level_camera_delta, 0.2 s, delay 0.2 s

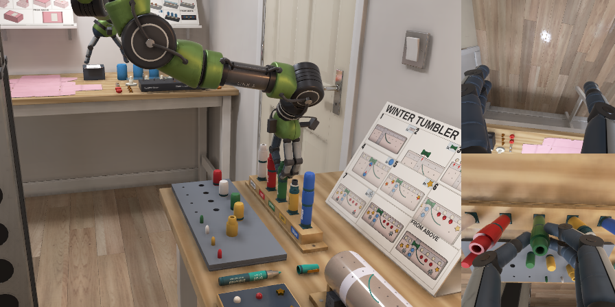R 135 423 1089, 0 100 -1, 40 0 -91, 15, tips 0 -16 144, 12 16 146, -12 16 146. L -472 281 1875, 0 100 0, -93 0 -36, 126, tips 0 75 145, 12 -74 147, -12 -74 147. Base. Camera 519, 1 33 94, 100 -2 0

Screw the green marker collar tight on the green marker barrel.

R501500500501538500485t500514494i500489496m500487495 L500500500500500500500 B500500500
